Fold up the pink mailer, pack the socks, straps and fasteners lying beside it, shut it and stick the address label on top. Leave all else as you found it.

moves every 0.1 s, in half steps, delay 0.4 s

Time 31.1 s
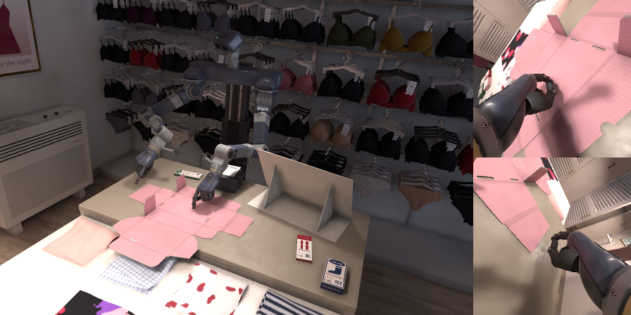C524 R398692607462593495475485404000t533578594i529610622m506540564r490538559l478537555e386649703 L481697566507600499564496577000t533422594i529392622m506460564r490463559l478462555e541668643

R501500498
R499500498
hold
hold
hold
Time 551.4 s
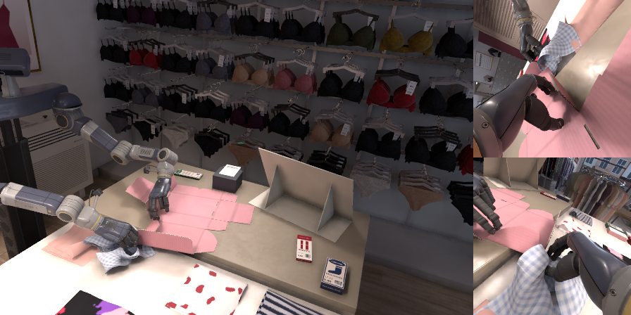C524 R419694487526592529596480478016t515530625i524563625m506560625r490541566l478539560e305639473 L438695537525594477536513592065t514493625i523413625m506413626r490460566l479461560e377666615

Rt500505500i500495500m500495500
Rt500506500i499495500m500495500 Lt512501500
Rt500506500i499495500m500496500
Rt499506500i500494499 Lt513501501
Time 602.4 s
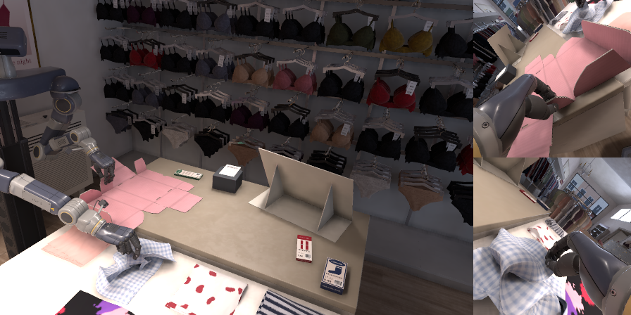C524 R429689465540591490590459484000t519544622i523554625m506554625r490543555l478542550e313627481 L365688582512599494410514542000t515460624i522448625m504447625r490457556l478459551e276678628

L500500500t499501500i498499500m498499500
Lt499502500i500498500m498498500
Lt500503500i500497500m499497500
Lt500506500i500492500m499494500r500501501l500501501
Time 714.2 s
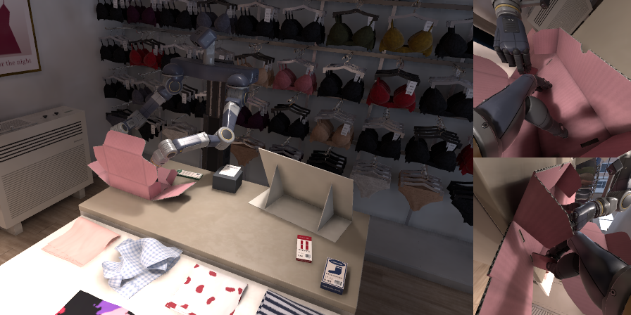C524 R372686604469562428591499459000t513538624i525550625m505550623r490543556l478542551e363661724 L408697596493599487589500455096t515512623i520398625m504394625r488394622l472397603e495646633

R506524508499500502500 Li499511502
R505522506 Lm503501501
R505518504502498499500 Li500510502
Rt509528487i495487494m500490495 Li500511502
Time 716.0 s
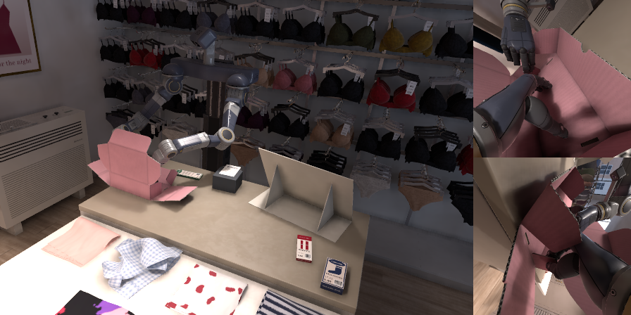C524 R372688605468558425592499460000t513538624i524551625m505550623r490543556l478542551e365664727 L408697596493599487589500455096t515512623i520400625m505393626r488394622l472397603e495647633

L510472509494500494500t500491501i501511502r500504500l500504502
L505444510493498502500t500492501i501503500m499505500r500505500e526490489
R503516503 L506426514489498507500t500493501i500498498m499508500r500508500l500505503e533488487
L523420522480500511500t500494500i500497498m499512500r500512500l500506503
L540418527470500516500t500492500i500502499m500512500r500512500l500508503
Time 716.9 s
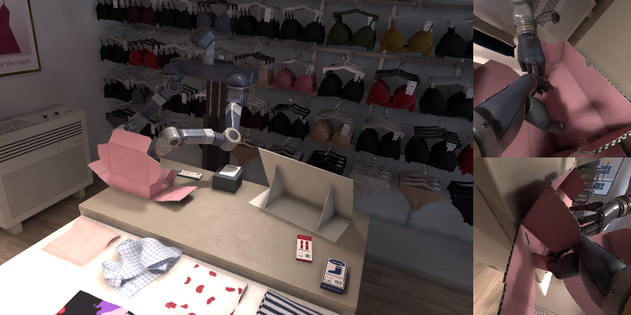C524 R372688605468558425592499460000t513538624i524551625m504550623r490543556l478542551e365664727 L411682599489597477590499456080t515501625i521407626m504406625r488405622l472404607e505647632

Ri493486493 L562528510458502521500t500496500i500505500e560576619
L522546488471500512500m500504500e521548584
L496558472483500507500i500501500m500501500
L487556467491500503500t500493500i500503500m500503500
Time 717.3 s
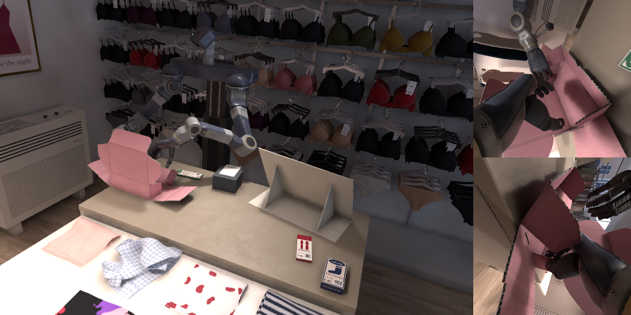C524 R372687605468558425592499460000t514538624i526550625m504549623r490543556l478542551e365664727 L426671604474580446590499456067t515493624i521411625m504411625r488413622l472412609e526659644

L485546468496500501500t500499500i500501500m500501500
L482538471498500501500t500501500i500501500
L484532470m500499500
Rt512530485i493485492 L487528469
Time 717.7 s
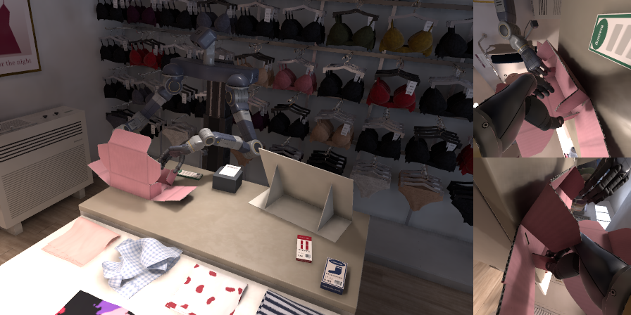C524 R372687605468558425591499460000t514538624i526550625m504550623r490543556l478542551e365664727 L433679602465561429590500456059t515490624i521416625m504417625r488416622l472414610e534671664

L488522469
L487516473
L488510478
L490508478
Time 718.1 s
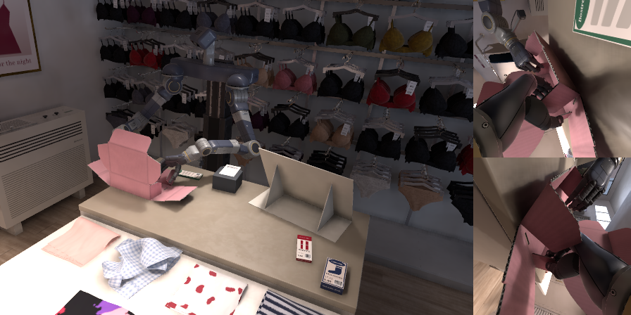C524 R372687605468558426591499460000t514538624i526550625m504550623r490543556l478542551e365664727 L429688595465559427590499456056t515488624i521417626m504418625r488416622l472414610e531671661

L489510476
Rt512530485i493484491 L489512474500500500500
L489514474502500499500
L489516474505500497500t500501500
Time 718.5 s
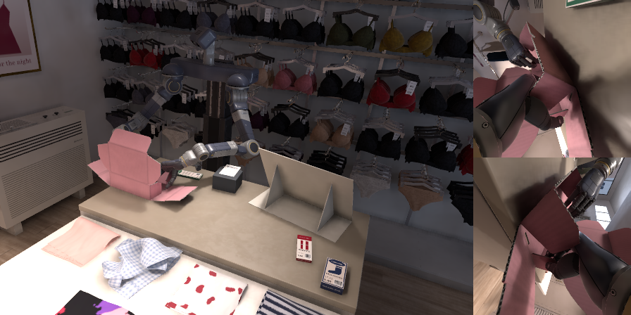C524 R372687605468558426591499460000t515538624i526550625m504549623r490543556l478542551e365664727 L427691589465559427590499456057t515489624i521417626m504417625r488416622l472414610e529668656

Ri496485493 L488520478505502497500
L489522480507502498500
Ri498486494 L491522483507500498500
Ri501488495 L490520484505500497500
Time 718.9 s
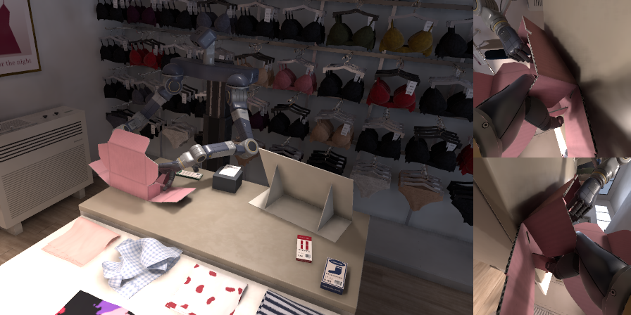C524 R372688605468558426591499460000t515538624i524550625m504549623r490543556l478542551e365664727 L424692583466561428590499457057t515489624i521417626m504417625r488416622l472414610e527665651

Ri498486494 L495516490502500499500t500499500
Rt510529486i493483491 L499510498i500502500m500503500r500502500l500501500
Ri495484492 Li500505500m500505500r500505500l500503500
Rt510529486i497486493 Lm500505500
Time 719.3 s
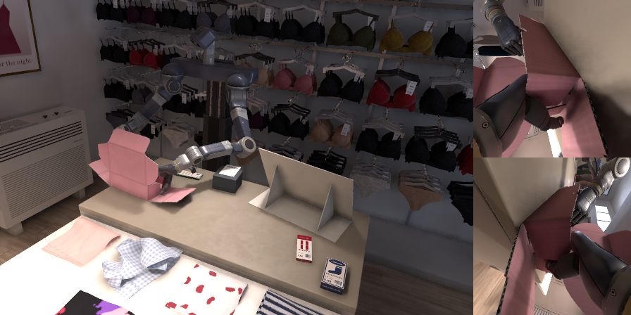C524 R373688605468559426592499460000t515538624i522551625m504550623r490543556l478542551e365664727 L422694579468567433590499456058t515490624i521417626m504417625r488416622l472414610e522661645

Ri496485493 Li500505500m500505500r500505500l500503499
Ri498486494 Li500505500m500505500r500505500l500503500
Ri501488495 Li500505500m500505500r500505500l500504500
Rt509529486i497485493 Li500506500m500505500r500505500l500505500
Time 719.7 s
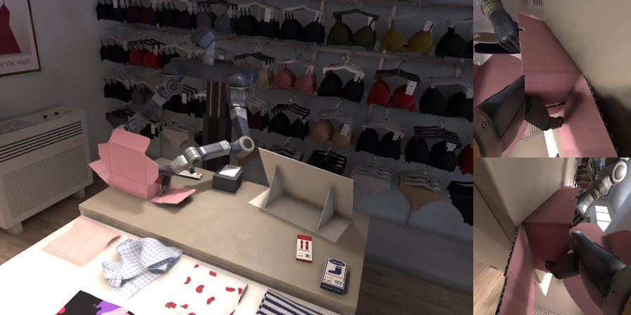C524 R373688605468559426592499460000t516538624i523550625m504550623r490543556l478542551e365664727 L421695577469569435590499457056t515490624i521419626m504420625r488419622l472416610e521660643

Li500506500m500505500r500505500
Ri496484492 Li500506500m500505500r500505500l500504500
Ri497485492 Li500506500m500505500r500505500l500505500
Ri499487493 Li500506500m500505500r500505500l500505500
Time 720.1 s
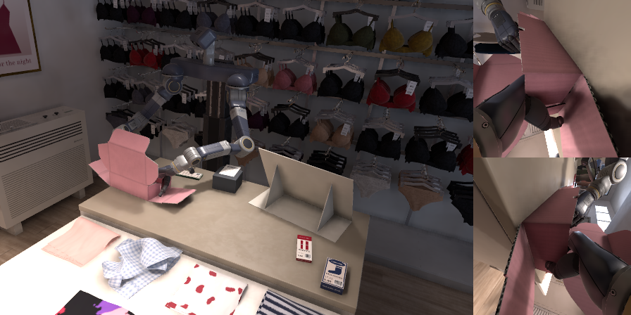C524 R373688605468559426592499460000t516538624i523551625m504550623r490543556l478542551e365664727 L421695577469569435590499457050t515490624i521425626m504425625r488424622l472420609e521660643

Ri500488494 Li500506500m500505500r500505500l500505500
Ri498486493 Li500506500m500505500r500505500l500505500
Lt500501500i500506500m500506500r500505500l500505500
Rt508528487i496485493 Li500506500m500506500r500505500l500505500
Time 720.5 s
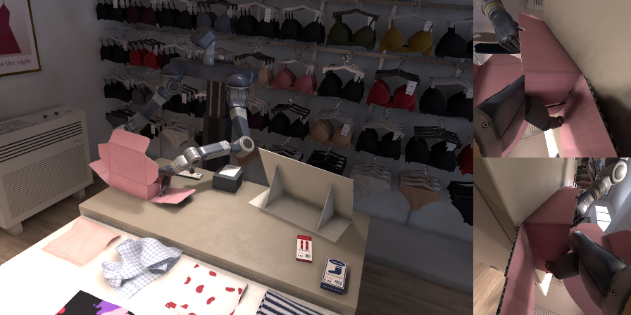C524 R373688605468559426592499460000t515538624i520551625m504550623r490543556l478542551e365664727 L421695577469569435590499457042t515489624i521433626m504432625r488431622l472426609e521660643

Rt507529486i493484492 Li500506500m500506500r500505500l500505500
Li500507500m500506500r500505500l500505500
Ri499488494m501489493 Lm500506499r500505500l500505500
Lt500492500i500503499m500501499r500509500l500509500
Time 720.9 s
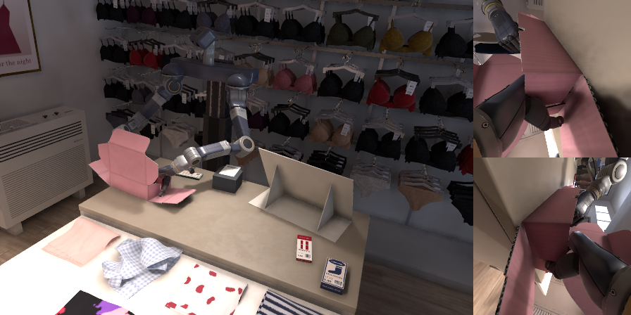C524 R372688605468558426591499460000t517538624i526550625m504549623r490543556l478542551e365664727 L421695577469569435590499457035t515490624i521441626m504439626r488438622l472433609e521660643

Lt501483498i500505497m500501498l500511500
Rm502487493 Lt501474496i499509495m500503498l501508500
Lt502470492i499510494m501506497
L501508502498502501500t502479494i500505496
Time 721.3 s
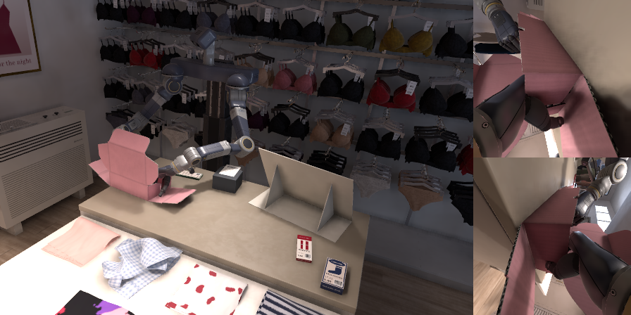C524 R373688605468559426592499460000t515538624i521551625m504550623r490543556l478542551e365664727 L421695577469569435590499457028t515490624i521448626m504447625r488444622l472439609e521660643

Rt507528487m500488494 Lt502477493i499511494m501509498r500502500l500502500
Li498513493m500508499
Lm500507499
Li498514492
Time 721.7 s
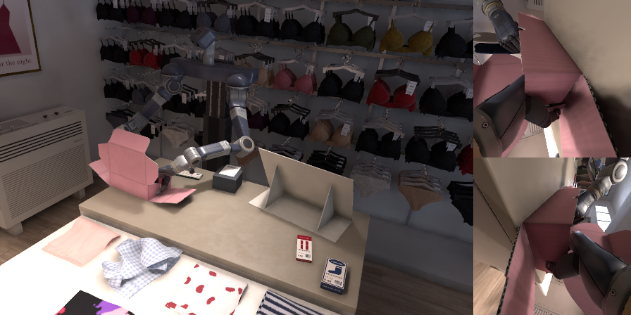C524 R373688605468559426592499460000t515539623i521551625m505550623r490543556l478542551e365664727 L421695577469569435590499457002t516471622i520459622m504450623r488451622l472449610e521660643

hold
Lt502478492
hold
R504514499 L504508501498500501500
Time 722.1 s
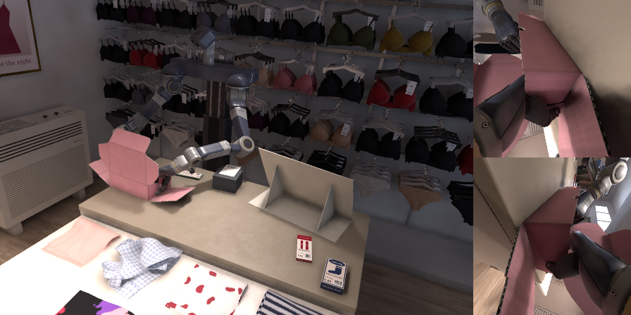C524 R373688605468559426592499460000t515539623i521552625m507550624r490543556l478542551e365664727 L421695577469569435590499456000t516469623i521457623m505456623r488453622l472451610e521660643

R507514498502498499500 L508510500
R511514497502496499500 L514510502498498501500
R516514495 L520510504498496501500
R518514495502496499500 L524510503t502479493m499507496
R520514496502494499500 L527510502497496503500
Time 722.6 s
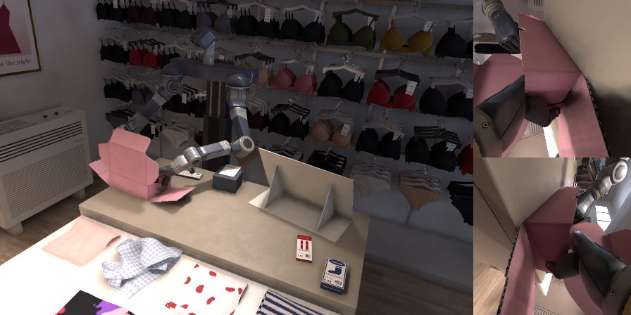C524 R373688605468559426592499460000t515539623i521551625m507550624r490543556l478542551e365664727 L421695577469569435590499457000t516470623i520457623m506456623r488453622l472451610e521660643

R520514496504494499500 L527510500e519510514
R520514496504494501500t506527487i500488495m498488493 L525510499498496501500
R518514495 L521512498498496501500
R513516498502496499500 L519510499m498508495
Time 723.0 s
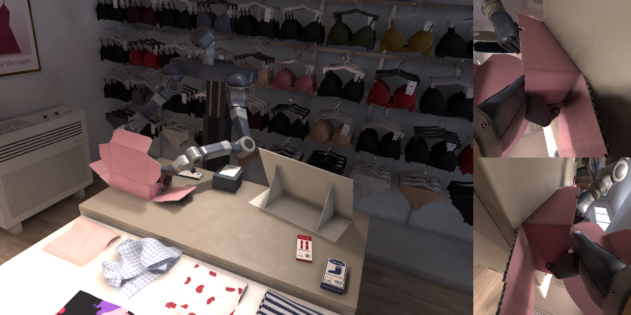C524 R375688604469558425592499462000t515539623i521552625m507550624r490543556l478542551e366664726 L424695578471569434591499458000t516469622i520457623m506455624r488453622l472451610e523661644

R511516499 L517512499495498503500r501504498
Rt505527487i496487494 L513512500492498506500
L511512499490500505500
L511514499486500506500
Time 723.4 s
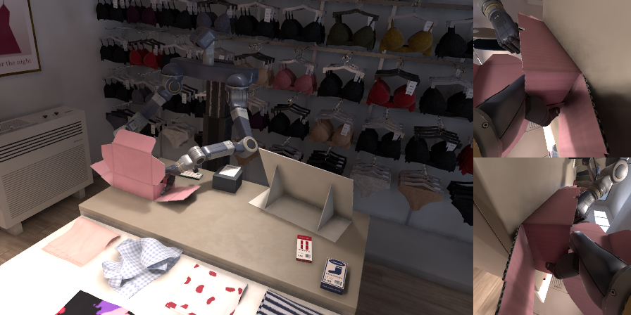C524 R378688603471558424593500464000t516539623i524552625m507550624r490543556l478542551e366664725 L427695578472569433592499461000t516469623i520457623m507456624r488453622l472451610e526661646

hold
Lt501478492i499512494m500506497r500503498
hold
hold
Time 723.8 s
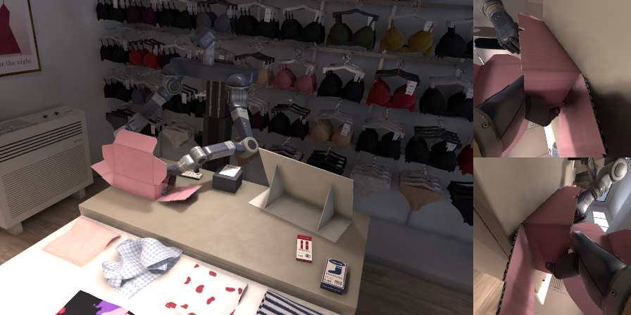C524 R378688603472558424594499465000t516539623i523552625m507550624r490543556l478542551e366664724 L428695578473568432592499462000t516469623i520456623m505455624r488454622l472451610e527662647

Rt505524490i497489496m498489494 L507514498492502506500
R506514502t502510497i499495499m499495498 L507514498494502505500
Rt500499500i500501500m499500500 L507514498497500503500
R506510502t500499500i501503500m500502500 L507512498499500502500
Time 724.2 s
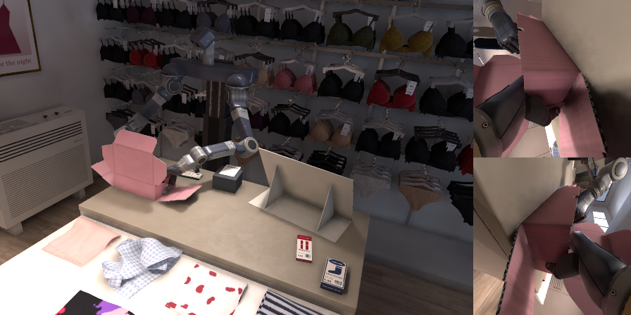C524 R378688603472558424594499465000t515539623i523551625m507550624r490543556l478542551e366664724 L429695578473568431593499462000t516468623i520456623m506455624r488453622l472451610e527663648

R509498513t501498500i500504500m500503500
R513478525t501497500i500505500m500504500
R514466529t501490500i500512500m500513500r500499504l501498502
R512464531502500501500t500496500i500505500m500507501l501498503
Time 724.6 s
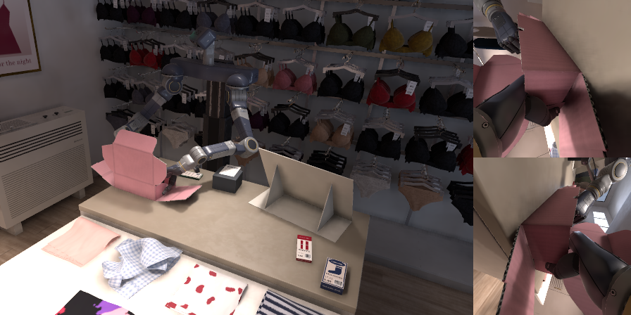C524 R379688603473559424594499466000t514537624i523552626m507550624r490543556l478542551e366664724 L429695578473569432593499462000t516468623i520456623m507455624r488453621l472451610e527662647

R510452530507502498500t500491500i500510500m500512501r500497504l501497504
R505436526513506491500t500496500i500504500m499505501r500499505l500499505e473474500
R494420519524512484500t500488500i500512500m499512500e455450476
R481412513533518474500t500497500i501503500m500503500r500500504e448434459
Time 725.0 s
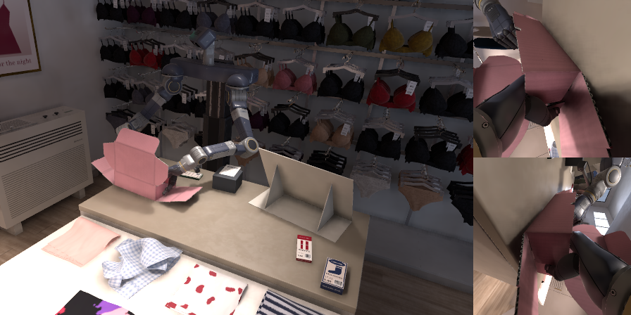C524 R381685607473559424594499466011t515532624i523559625m507557624r490542557l478542551e366665728 L429695578473569432592499462000t516469623i520456623m507455624r488454621l472451610e527662647

R466426515531524466500t500490500i500509500m500510500l501500502 Lt503478492m498505498r500502499
R449452522526528462500t500496500i500503500m500504500r500500502
R430480531519530460500t500489500i500511500m500511500
R416498535511530457500t500498500i500503500m500503500l500500501 L502512501
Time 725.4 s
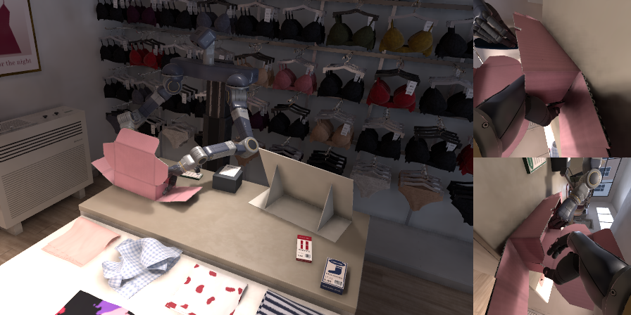C524 R381672613473568432592497461030t515523624i523569625m506568625r490540563l478539557e360659727 L429695578473569432592499462000t516469623i520456623m507455624r488454621l472451610e527662647

R412504534509532457500t500497500i500505500m500504500
R415504531509532457500t500501500i500501500m499500500e498504527
R424506531511534457500m499500500e496500526 Lt503478491m501506496
R432512532512534460500t500502500m500499500
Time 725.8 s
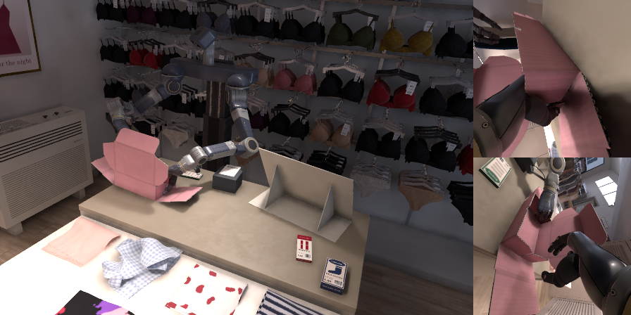C524 R370661619484586452580483442048t515515624i524577626m506578625r490540566l479539559e354652725 L429695578473569433592499462000t516469623i520456623m504455624r487454621l472451610e527662647

R445522529514534460500t500506500i500497500m500498500r500500499l500500499
R455530526518536462500t500502500r500500501l501500500
R461534524521536465500t500504500m500498500r499500500l500500499
R466534521521534467500t500499500m501500500r500500501l500500501
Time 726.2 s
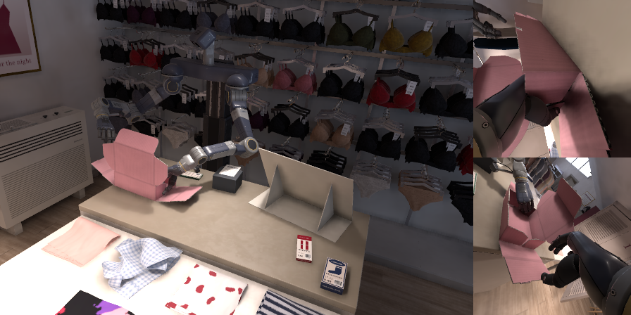C524 R352663627503592461554465423053t515513624i524581626m506581625r490540566l479539560e354654732 L429695578473569433592499462000t516469623i520456623m504455624r487454621l472451610e527662647

R472532517517530472500m500499500
R479526513513522479500
R490514505508512488500
hold
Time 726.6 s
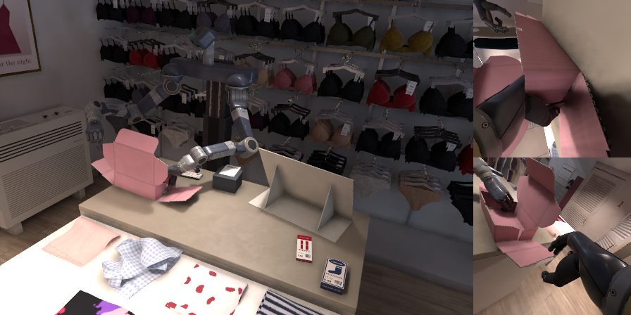C524 R341669633521593470520465408047t515517624i524578626m506579625r490540566l479539559e356656736 L429695578473569433592499462000t516469622i520456623m505455624r487454621l472451610e527662647

hold
hold
hold
R502500501 Lm500505497r501501500
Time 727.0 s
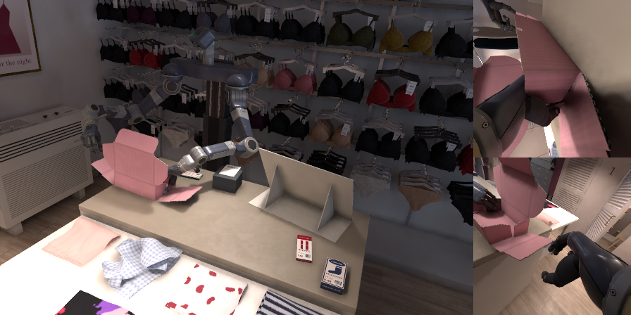C524 R337675636532591474500473404047t515516624i524578626m506578625r490540566l479539560e356657737 L429695578473569433592499462000t516469622i520456623m505455624r487454621l472451610e527662647

Rt500497501i500504501m500502501
Rt500489501i499513501m500509501r500498512l501499504
Rt500480500i498518500m499519501r498509538l501500525
Rt500477498i498522497m498524499r496545553l497524545
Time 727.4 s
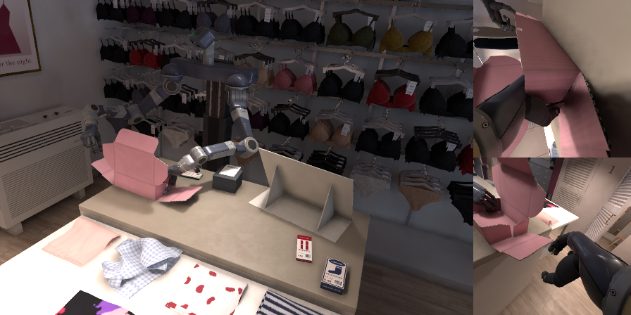C524 R337675636532591474499473404047t515516624i524578626m506578625r490540566l479539560e356657737 L429695578473569433592499462000t516469622i520456623m505455624r487454621l472451610e527662647

Rt500483498i498515498m498519499r496561540l492558538
Rr499549515l492561515
Rr501527499l496536497
Rr501512498l500513495
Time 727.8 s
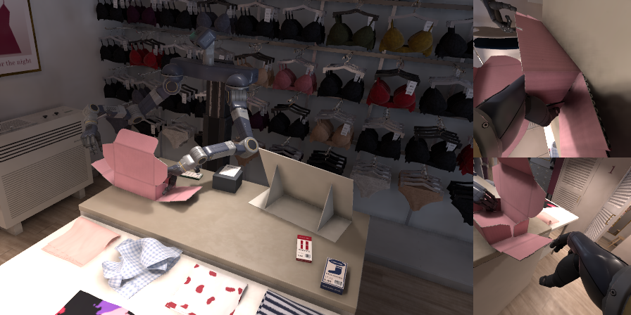C524 R337675636532591474499473404070t515505625i523591627m506588627r490538583l480537569e356657737 L429695578473569433592499462000t516469622i520456623m504455624r488454622l472451610e527662647

Rl501505498
hold
R502502499t500509501i500492501m500496499r500496500l500499500
R507522496i500491501m500489499r500489500l500496502
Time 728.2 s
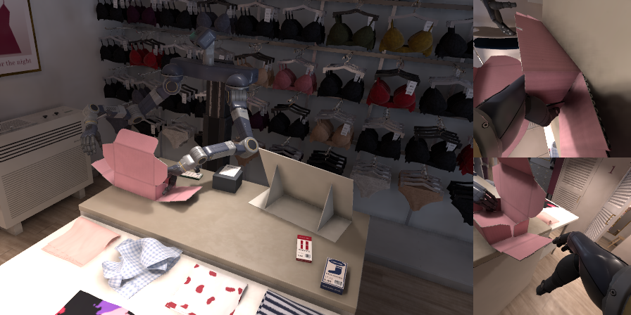C524 R337675636532591474499473404096t515488623i521606624m504606626r487603622l471599605e356657737 L429695578473569433592499462000t516469622i520456623m504455624r488454622l472451610e527662647

R511542493498500499500t500511501i500489501m500488500r500489500l500493503e513514500
R512556489499500498500t500513500i500487500m500487500r500489500l500488504e515516498
R514556488t500513500i500488500m500487500r500489500l500488503e516518495
R529542480499500498500t500513500i500489500m500488500r500489500l499490500e517518493
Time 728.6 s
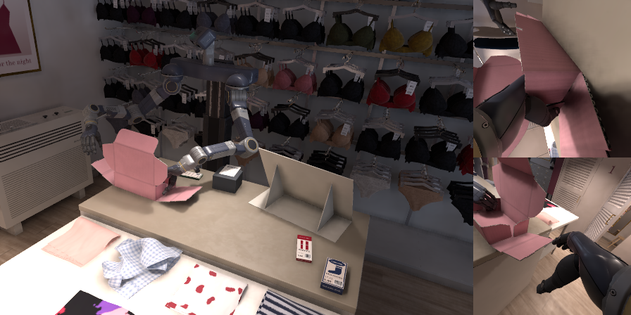C524 R337675636532591474499473404094t515493624i521600625m504603625r487603622l473600605e356657737 L429695578473569433592499462000t516469622i520456623m504455624r488454622l472451610e527662647

R541522475t500504500i500499500m500499500r500492500l499500499
R544496478491488502500t501513499i500494500m500498500r500493500l499500498
R539478483484478505500t500502500i500498500r500497500l500502499
R536466486478470510500t500506500i500495500m500495500
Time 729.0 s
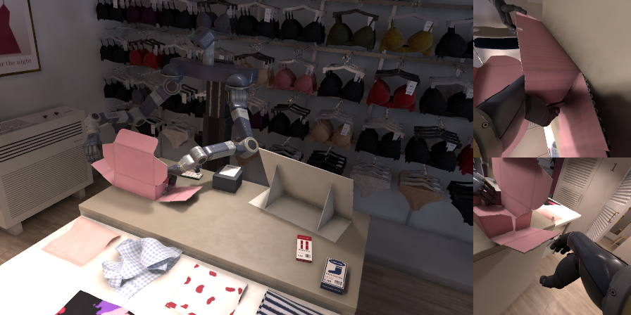C524 R340687634534590474498473404062t515508624i521585625m504586625r487588622l473583611e360661736 L429695578473569433593499462000t516469622i520456623m504455624r488454622l472451610e527662647

R536464484478464512500t500506500i500495500m500494500
R539464481478464512500t500504500i500497500m500497500r500501500l500501500
R544470478476464509500t500496500i500502500m500501500r500502500l500502500 Li499513493m501506497
R545472476474464509500t500490500i501506500m500504500r500503500l500503500
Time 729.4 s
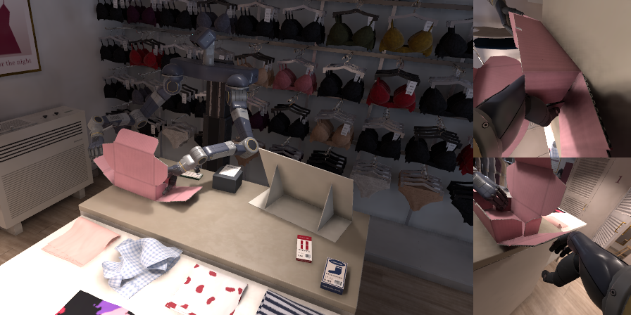C524 R348686629535589470510465407050t515517624i521580625m504583625r487580622l473582609e362663734 L429695578473569432592499462000t516469622i520456623m504455624r488454622l472451610e527662647

R544476474474464509500t500493500i501504500m500501500r500499500l500499500
R545484470475464505500t500493500i500506500m500504500r500502500l500502500 Lm499502499r500502498
R547492468476466503500i500503500
R550500467475470501500t500496500i500504500r500503500l500502500e504482451
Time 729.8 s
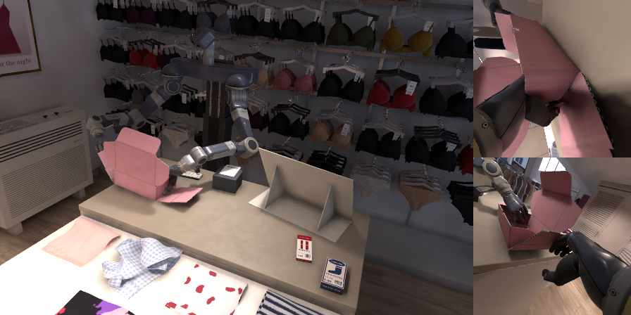C524 R357678624537586464537451421046t515518624i520578625m504580625r487582622l472584609e361661728 L429695578473569432592499462000t516469622i520456623m505455624r488454621l472451610e527662647

R552504468476474497500i500504500m500502500r500502500l500501500 Lm500505498r500501500
R553510470480478496500i500504500l500501500
R555512471484484497500t500501500i501502500m500499500r500499500l500499500
R557518471491492508500
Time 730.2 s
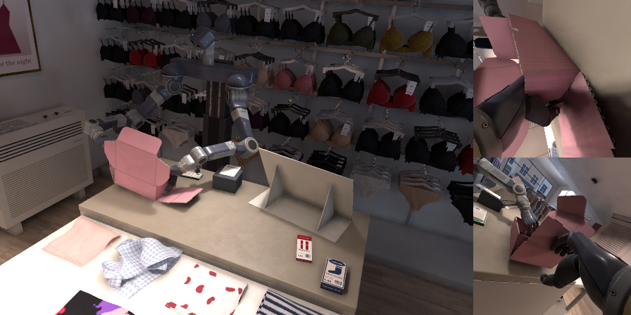C524 R366675618543581459555441441058t515511624i521583625m504584625r487583622l472586609e362658719 L429695578473569432592499462000t516469622i520456623m505455624r488455620l472451610e527662647

R559522472500498521500i501504500m501500500r500498500l500498500 Lt502478492i498515492r501501500
R549522477505500533500t500502500i500509501m500499500
R532522483508502542500t500503500i500507501m500497500r500497500l500498500
R517520491509504547500t500504500i500498500m500499500r500498500e484488504
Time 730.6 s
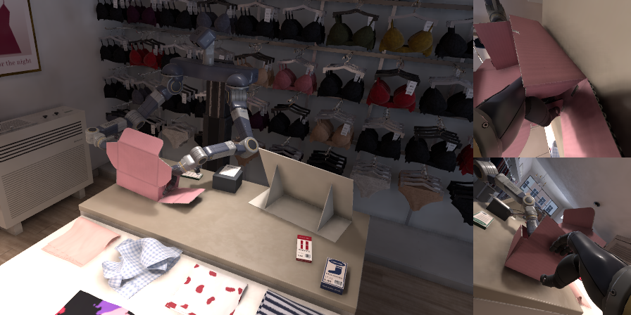C524 R378677611552572454562431462057t515509624i521578625m504585625r487585622l472586609e365656710 L429695577473568432593499462000t516468622i520455624m505457624r488456620l472451610e527662648

R508516494509502547500t500509500i500489500m500498500r500496500l500496500e479480500 Li497517491m500502498
R503518497511500545500t501514499i500486499m500498500r500493500l500493500
R499522496512498543500t500505500i500491500m500499500
R496524499515496540500t500498500i500495500m500501500
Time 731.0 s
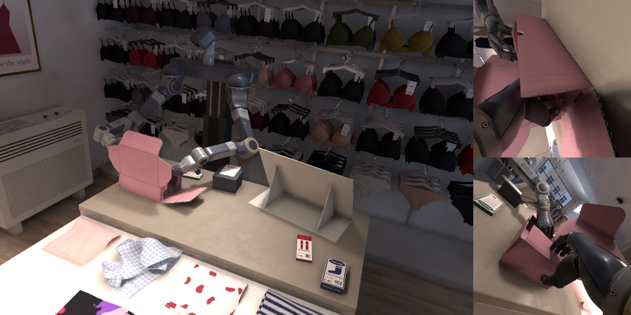C524 R386681606532584457578451461056t515512624i521583625m504582625r487582622l472584609e366657708 L430695577473567431593500462000t516468622i521455624m505457624r489457620l472451610e527663648

R491526502516498536500i500498500m500501500
R487530502513498527500
R484532504510496516500t500504500i500493500m500495500r500497500l500497500
R480528504508494507500t500506499i500492499r500495500l500495500
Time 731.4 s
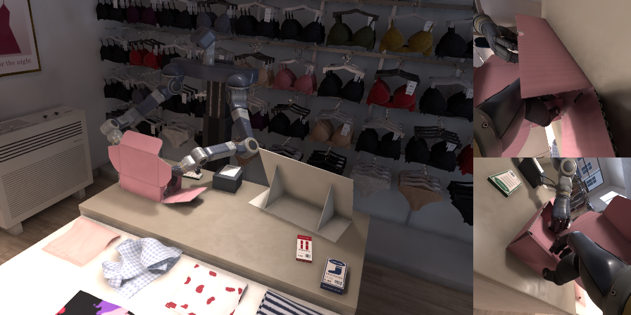C524 R386685605503593464590481460041t516522624i521575625m504581625r487575622l472577609e363652707 L430695577473568431593499463000t516469622i521455624m504457623r489457620l472451610e527663648

R480520502505490504500t500507499i500491499m500495500
R483514501503490503500t500506499
R489512503503492503500t500505499i500490498
R493506502501496502500t500504499i500489498m500499499
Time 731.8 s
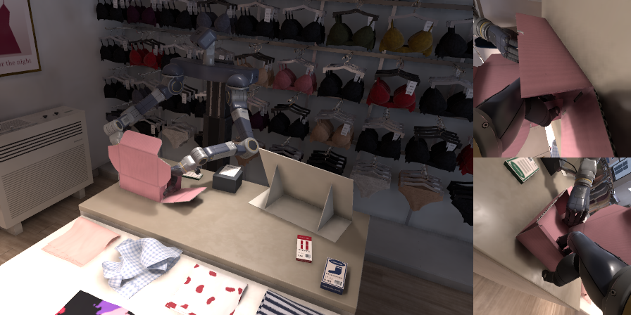C524 R383691606489595472592500462043t515520624i521575626m504579625r487573622l472575609e362648703 L430695577473568432593499463000t516468622i521455624m504457623r489457620l472451610e527663648

R491502502t500504499
R491500503t500504500i500489499m500499500
R490500505t501507499i500485498m500496500r500497500l500497500 Li497517490m501504498
R491504503t501507499i500484498m500495500r500496500l500496500
